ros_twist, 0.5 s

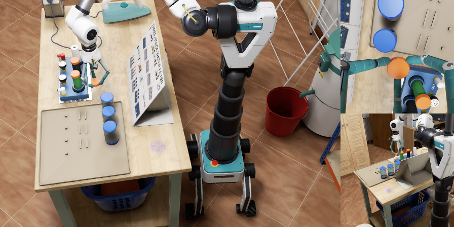R 43 -630 1042, 1 0 -100, -20 -98 -1, 37, tips 0 -21 199, 21 12 199, -24 15 199. Base. Camera 1321 -378 2414, -62 4 -78, 5 100 1

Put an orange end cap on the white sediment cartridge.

twist: {linear: {x: -0.253, y: -0.139, z: 0.010}, angular: {x: 0.00, y: 0.01, z: -0.71}}
gripper: {position: 0.022}
thumb: {thumb_x: 0.000, thumb_y: 0.000, thumb_z: 0.000}
index: {index_x: 0.000, index_y: 0.000, index_z: 0.000}
middle: {middle_x: 0.000, middle_y: 0.000, middle_z: 0.000}
cmd_vel: {linear: {x: 0.000, y: 0.000}, angular: {z: 0.000}}
